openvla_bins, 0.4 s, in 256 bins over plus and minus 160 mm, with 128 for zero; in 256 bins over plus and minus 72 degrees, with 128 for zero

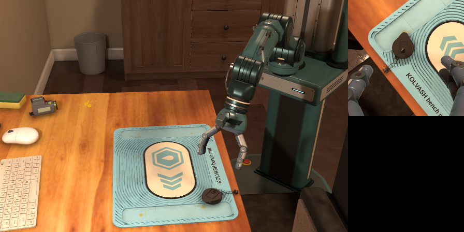R 118 104 1153, -27 94 19, -87 -33 38, 88, tips 0 -51 122, 10 51 123, -10 51 123. Camera 798, 1 -86 -52

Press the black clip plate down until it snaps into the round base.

129 125 128 128 128 128 216 128 128 128 128 128 128 128 128 128
